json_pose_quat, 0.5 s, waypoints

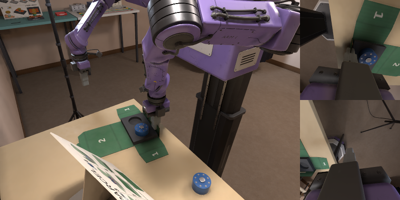R 413 -393 104, 0 0 -100, 8 -100 0, 0. L 250 -18 38, 0 0 -100, 99 -11 0, 1. Base. Camera 601 490 589, -44 -69 -57, -85 53 1
{"right": {"position": [0.413, -0.393, 0.104], "rotation": [0.001, -0.999, -0.038, 0.001], "gripper": 0.000}, "left": {"position": [0.250, -0.018, 0.038], "rotation": [0.002, 0.746, 0.665, 0.000], "gripper": 0.001}, "base": [0.000, 0.000, 0.000]}

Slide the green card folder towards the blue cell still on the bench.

{"left": {"rotation": [0.001, 0.746, 0.666, -0.001], "gripper": 0.020}}
